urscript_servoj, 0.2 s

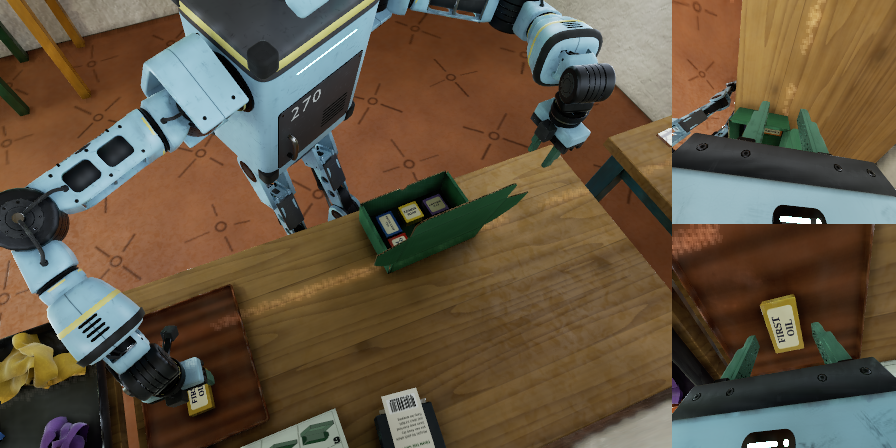R joints 62 96 -83 95 92 -56 25, 276 -622 68, 0 0 -100, 45 89 0, 74. L joints 91 41 -73 86 81 -99 -72, 531 266 229, 0 0 -100, 91 -41 0, 40. Torso joints 497. Base. Camera 605 -477 999, -35 33 -88, 74 68 -3
servoj([1.0806, 1.6733, -1.4474, 1.6499, 1.6010, -0.9857, 0.4429]) # right
rq_move(83) # right
servoj([1.5896, 0.7217, -1.2679, 1.5001, 1.4066, -1.7256, -1.2501]) # left
rq_move(163) # left
set_torso([0.497])
set_base([0.000, 0.000, 0.0000])

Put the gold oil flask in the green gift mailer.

servoj([1.0439, 1.6197, -1.4768, 1.5952, 1.5904, -0.9128, 0.4433]) # right
rq_move(114) # right
servoj([1.5897, 0.7224, -1.2676, 1.5015, 1.4068, -1.7258, -1.2496]) # left
